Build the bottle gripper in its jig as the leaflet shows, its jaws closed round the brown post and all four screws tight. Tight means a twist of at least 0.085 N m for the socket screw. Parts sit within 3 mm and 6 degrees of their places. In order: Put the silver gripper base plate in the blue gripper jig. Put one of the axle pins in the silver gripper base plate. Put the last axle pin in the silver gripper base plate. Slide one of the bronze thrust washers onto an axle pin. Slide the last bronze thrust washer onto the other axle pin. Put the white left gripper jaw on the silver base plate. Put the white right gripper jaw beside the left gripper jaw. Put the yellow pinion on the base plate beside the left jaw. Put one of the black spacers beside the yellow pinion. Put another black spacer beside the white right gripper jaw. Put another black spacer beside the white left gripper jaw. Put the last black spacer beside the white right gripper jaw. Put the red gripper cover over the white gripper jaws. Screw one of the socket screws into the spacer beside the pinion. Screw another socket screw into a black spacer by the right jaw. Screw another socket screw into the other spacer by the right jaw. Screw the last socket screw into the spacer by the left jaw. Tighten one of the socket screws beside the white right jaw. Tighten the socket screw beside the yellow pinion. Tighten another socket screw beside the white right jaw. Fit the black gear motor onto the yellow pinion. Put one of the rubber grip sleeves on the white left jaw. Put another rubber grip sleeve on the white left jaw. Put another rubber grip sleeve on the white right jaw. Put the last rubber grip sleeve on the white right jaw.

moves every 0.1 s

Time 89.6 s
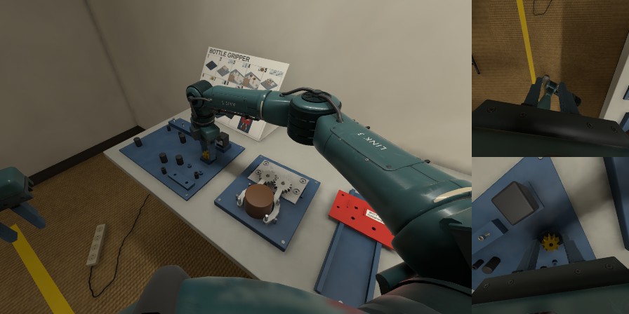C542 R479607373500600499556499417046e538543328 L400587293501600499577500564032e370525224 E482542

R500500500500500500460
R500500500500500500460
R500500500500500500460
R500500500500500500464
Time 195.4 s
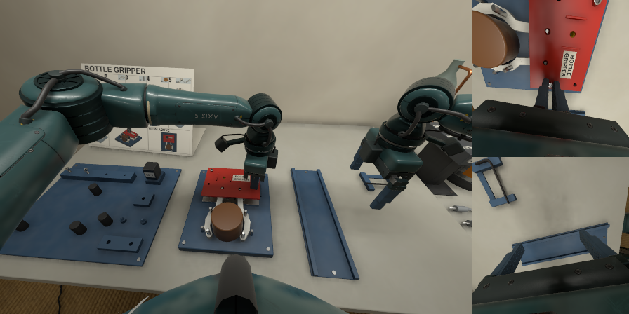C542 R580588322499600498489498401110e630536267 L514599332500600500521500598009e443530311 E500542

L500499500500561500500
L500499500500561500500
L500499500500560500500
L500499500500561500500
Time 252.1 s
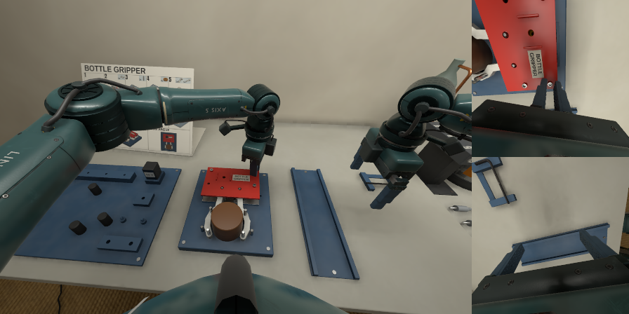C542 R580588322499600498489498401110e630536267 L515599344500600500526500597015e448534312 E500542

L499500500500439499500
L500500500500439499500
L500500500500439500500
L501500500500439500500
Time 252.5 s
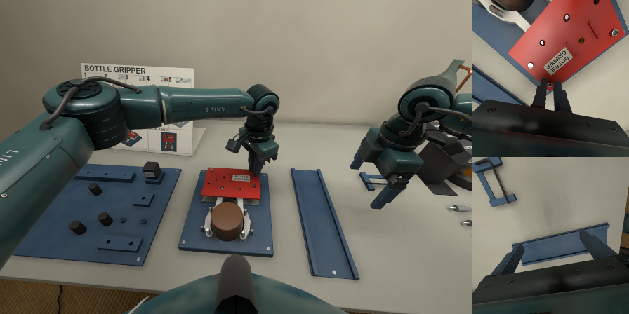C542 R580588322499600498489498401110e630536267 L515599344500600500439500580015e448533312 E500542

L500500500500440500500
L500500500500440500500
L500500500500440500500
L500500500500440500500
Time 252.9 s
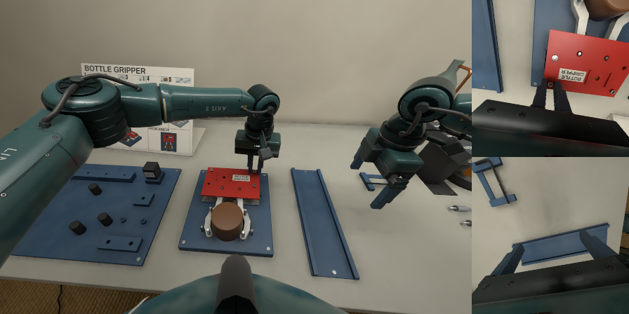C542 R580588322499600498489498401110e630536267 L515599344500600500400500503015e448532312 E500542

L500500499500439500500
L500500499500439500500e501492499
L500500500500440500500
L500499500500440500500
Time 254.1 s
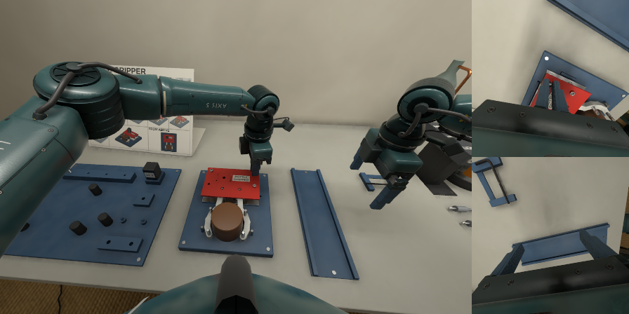C542 R580588322499600498489498401110e630536267 L515599344500600500516500401008e449527311 E500542

L500500500500548500500
L500500500500558500500
L500500500500560500500
L500500500500560500500
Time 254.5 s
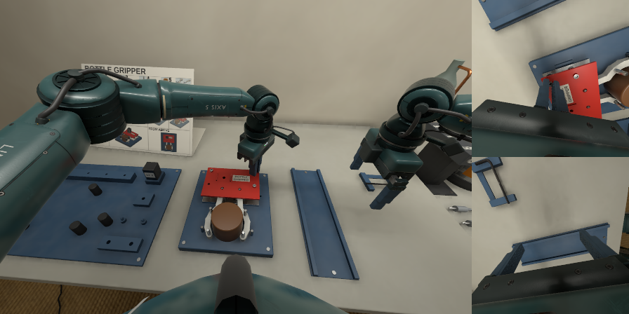C542 R580588322499600498489498401110e630536267 L515599344500600500441500419008e449530311 E500542

L500500500500560500500
L500500500500561500500
L500500500500561500500
L500500500500560500500
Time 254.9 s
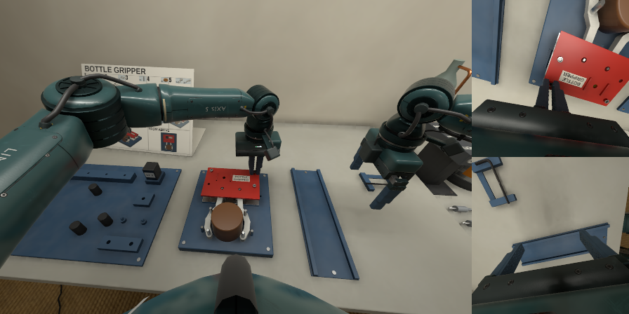C542 R580588322499600498489498401110e630536267 L515599344500600500400500506008e448532312 E500542

L500500500500560500500
L500500500501561500500
L500500500501561500500
L500500500500560500500
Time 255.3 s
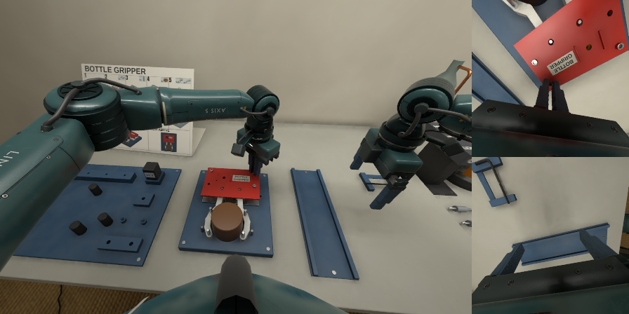C542 R580588322499600498489498401110e630536267 L515599344500600500443500582008e448534312 E500542

L500500500500560500500
L500500500500560500500
L500500500500561500500
L500500500500561500500
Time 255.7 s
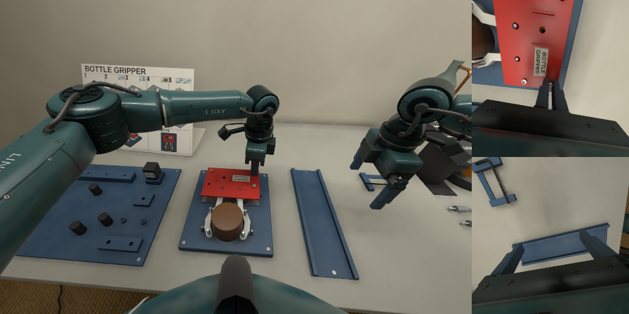C542 R580588322499600498489498401110e630536267 L515599344500600500528500596008e448535312 E500542

L500500500500561500500
L500500500500560500500
L500500500500561500500
L500500500501560500500
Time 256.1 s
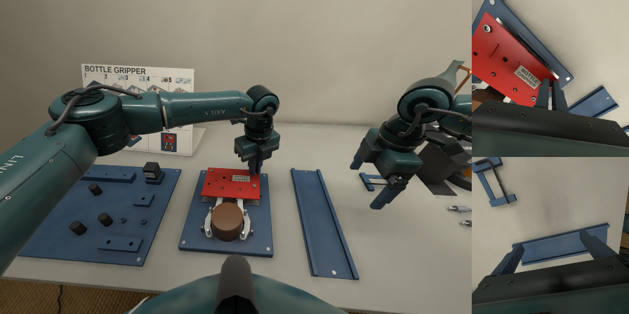C542 R580588322499600498489498401110e630536267 L515599344500600500593500537008e448536312 E500542

L500500500501561500500
L500500500500560500500
L500500500500561501500
L500500500500560501500
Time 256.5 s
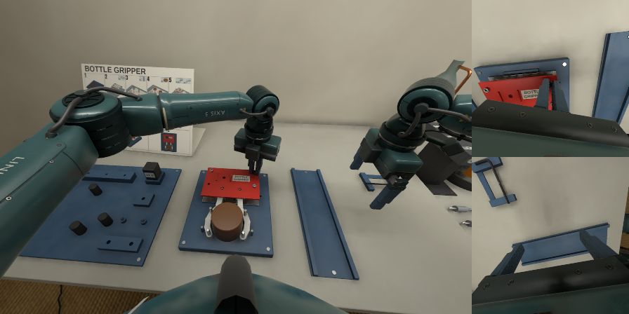C542 R580588322499600498489498401110e630536267 L515599344500600500587500451008e447537312 E500542

L500500500500557500500
L500500500500536500500
hold
hold
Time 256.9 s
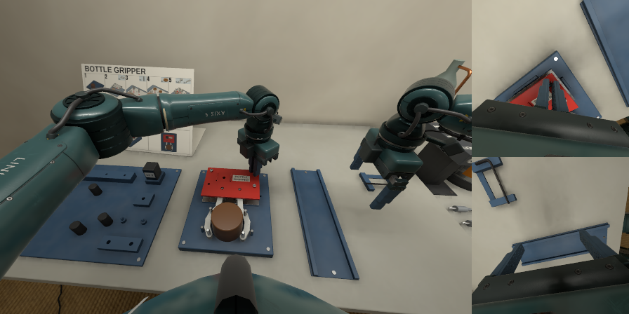C542 R580588322499600498489498401110e630536267 L515599344500600500559500419008e447538312 E500542

L500500500500500500500
hold
L500500500500500500510
L500500500500500500508
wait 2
L500499500
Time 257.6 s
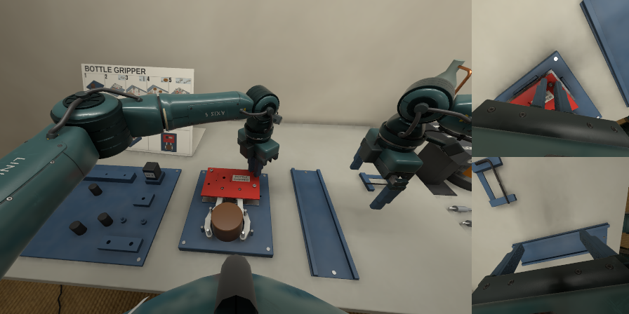C542 R580588322499600498489498401110e630536267 L515599344500600500559500419016e447538312 E500542

L500496500
L499491500500498500500
L492485501500493500500
L484481501500487500500
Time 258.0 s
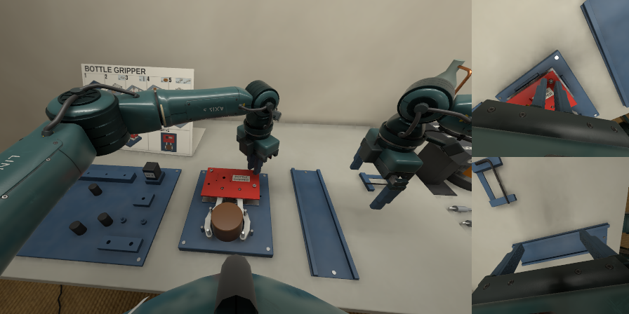C542 R580588322499600498489498401110e630536267 L513596344500600500562500422016e446536312 E500542

L469485502500479500500e470486498
L455490502500471500506e458489496
L444494503500467500500
L439497503500466500500
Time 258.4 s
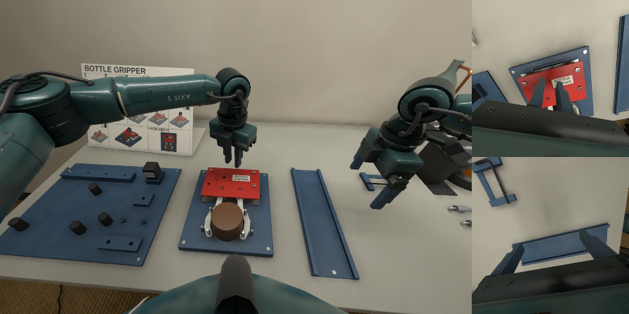C542 R580588322499600498489498401110e630536267 L496590345500600500587500451022e430531310 E500542

L436499504499465500500
L436500504499465500500
L437500503500466500500
L436500503500465500500
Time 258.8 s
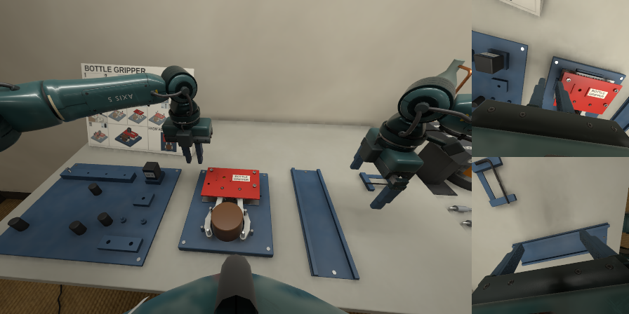C542 R580588322499600498489498401110e630536267 L469590346501600500600499501022e408531302 E500542

L436501503500465500500e461498475
L437502504499466500500e466499475
L437502504499466500500e469500474
L437502503500466500500
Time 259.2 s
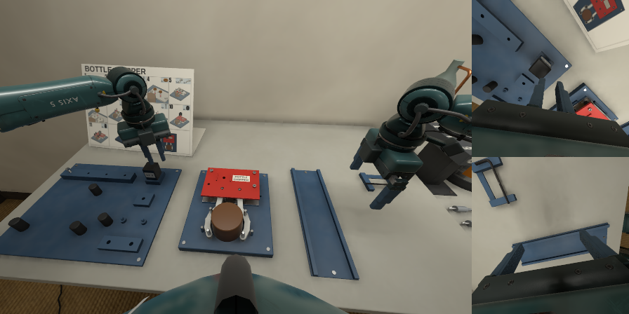C542 R580588322499600498489498401110e630536267 L441591348501600500586499551022e392531291 E500542

L437502503500465501500
L437503503500465501500
L436504503500465500500
L437504504500466500500
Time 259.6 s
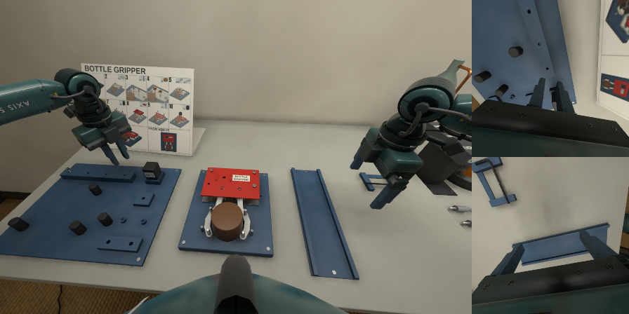C542 R580588322499600498489498401110e630536267 L417592349500600500555500584022e383533280 E500542

L437504504500466500500
L437505503500466500500e493500491
Re499497501 L438506503500466501500
L442507503500466501500
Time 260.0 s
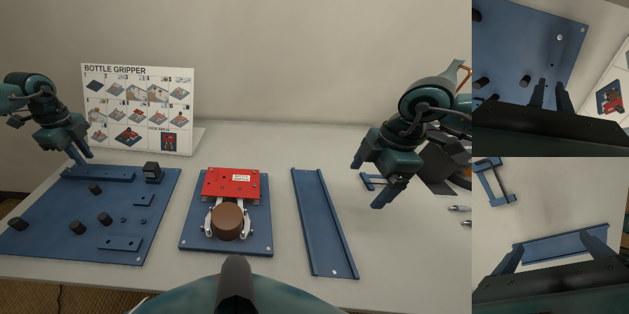C542 R580588322499600498489498401110e630536267 L390594350501600500506500600022e379533275 E500542

L452509503500468500500
L462511503500472500500
L478511502500481501500
L489511500500489501500
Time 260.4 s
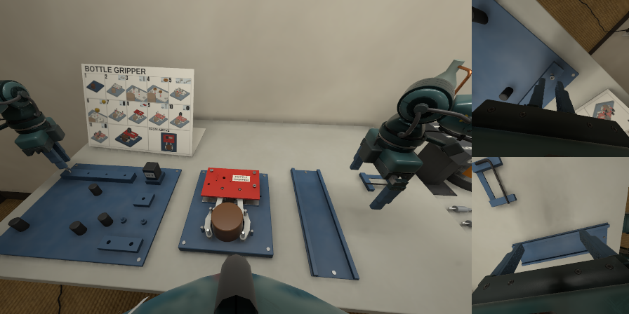C542 R580588322499600498489498401110e630536267 L370599351501600500460500592022e380536277 E500542

L496507500500495501500
L499504501
L501502501500500500500
hold
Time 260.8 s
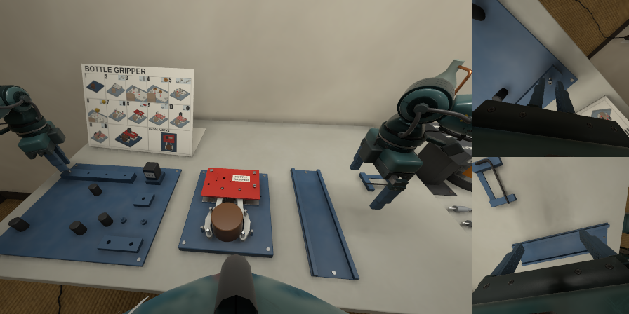C542 R580588322499600498489498401110e630536267 L369601351500600500456500590022e380537277 E500542

hold
L500503500
L500506500
L501506500
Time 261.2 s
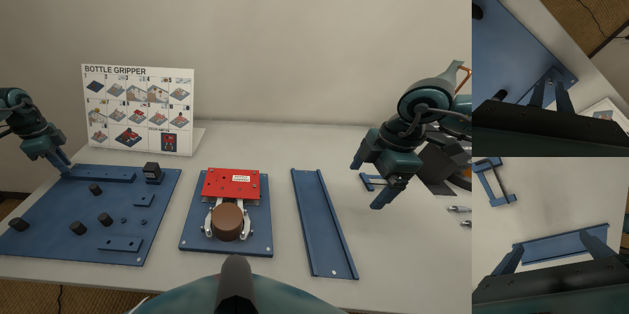C542 R580588322499600498489498401110e630536267 L369602351500600500456500590022e380537277 E500542

L501505500
hold
hold
L500500501500500500478
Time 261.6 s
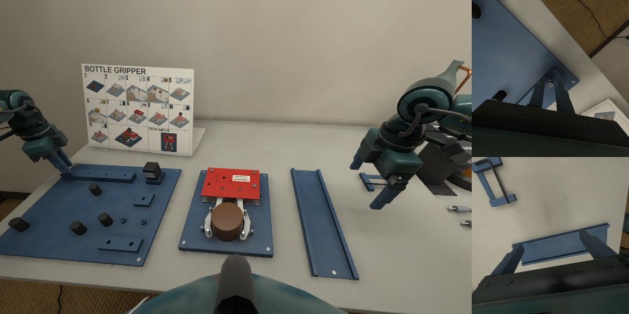C542 R580588322499600498489498401110e630536267 L369603351500600500456500590022e380538277 E500542

hold
L500500500
hold
hold
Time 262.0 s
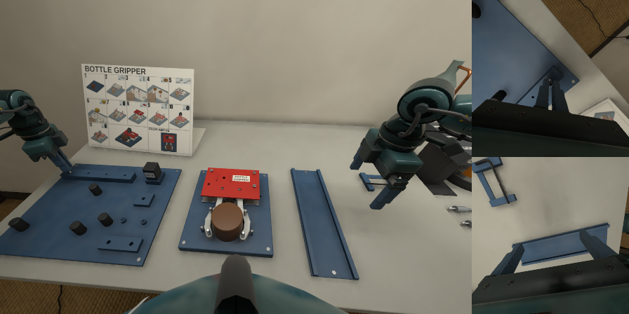C542 R580588322499600498489498401110e630536267 L369603351500600500456500590008e380538278 E500542

hold
hold
hold
L500496500
L500489500
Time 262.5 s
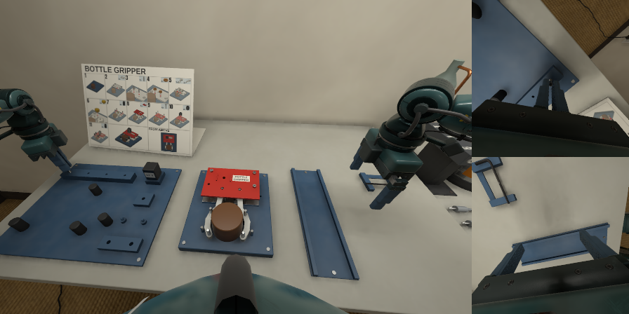C542 R580588322499600498489498401110e630536267 L369603351500600500456500590008e380537277 E500542

L500478500
L503469499500497500500
L518469497500484500500
L536475494500469500500
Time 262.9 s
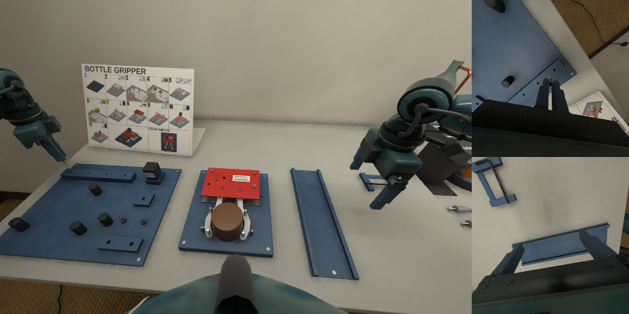C542 R580588322499600498489498401110e630536267 L372592350500600500447500585008e379534276 E500542

L551483492500461500500
L559488490500459500500
L562491490500459500500
L563492490500460499500
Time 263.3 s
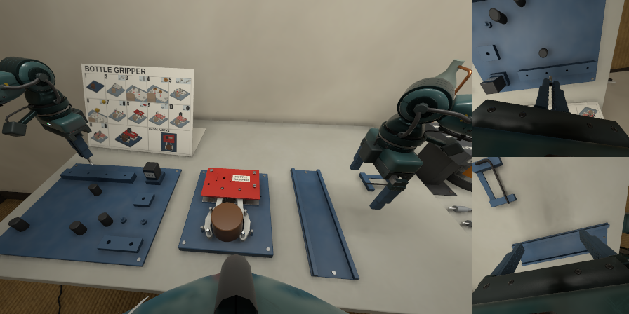C542 R580588322499600498489498401110e630536267 L400585346499600500406499534008e378531274 E500542

L565494490500459499500e508492511
L564495490500459499500e512490516
L564495490500459499500e514491518
L565496489500459499500e518492522
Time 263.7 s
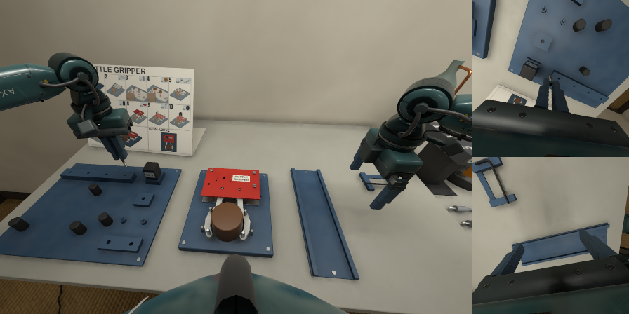C542 R580588322499600498489498401110e630536267 L424583343500600500402500482008e383528280 E500542

L565496489500459499500e522490524
L564497490500459499500
L564498490500459499500
L565499490500459499500
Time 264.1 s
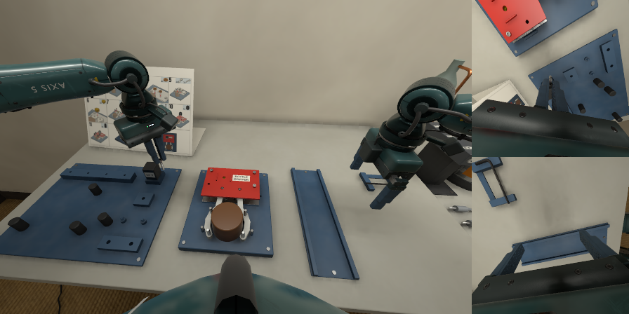C542 R580588322499600498489498401110e630536267 L455582338500600500434500425008e394524291 E500542

L563501490500459499500
L560503490499460499500
L549508492499466499500
L536513494500473500500e528498514
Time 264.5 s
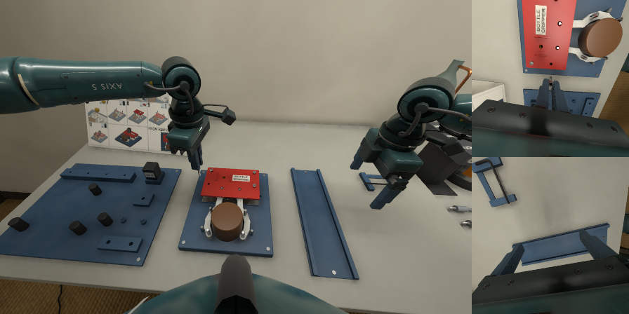C542 R580588322499600498489498401110e630536267 L478584334500600499482499402008e410521301 E500542

L520515497500483500500e516500508
L508513499500492499500
L501509500
L500505500
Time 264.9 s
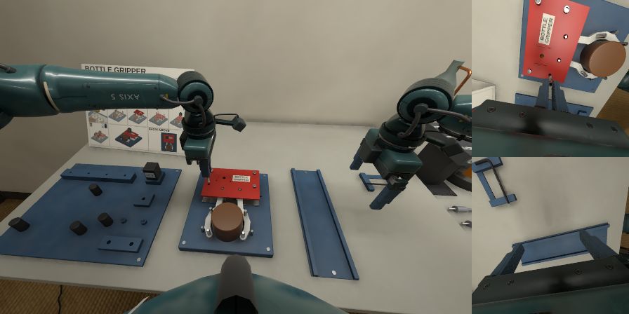C542 R580588322499600498489498401110e630536267 L482589334500600499494499400008e414523304 E500542

hold
hold
hold
L500503501
L500505501
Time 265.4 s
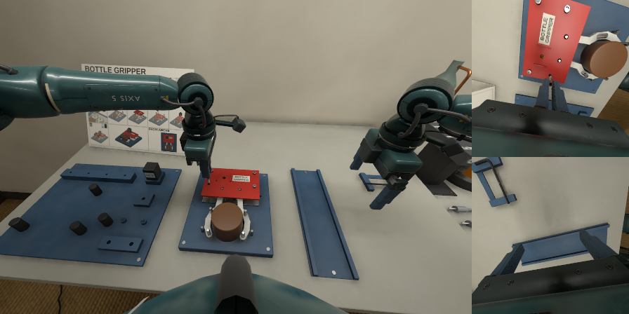C542 R580588322499600498489498401110e630536267 L482590334500600499494499400008e414523304 E500542

L500508500
L500509500
L500508500
L499505501
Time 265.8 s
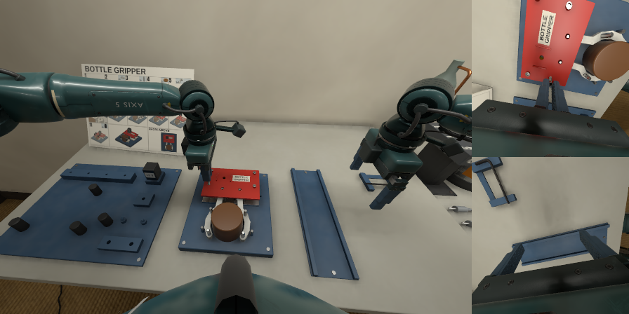C542 R580588322499600498489498401110e630536267 L482593334500600499494499400008e414525304 E500542

hold
hold
hold
L500503500
L500506500
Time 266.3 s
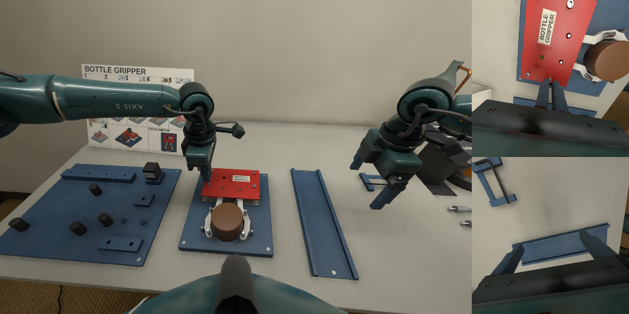C542 R580588322499600498489498401110e630536267 L482594334500600499494499400008e414525304 E500542

L500510500
L501511500
L501509500
L500505500501504500500
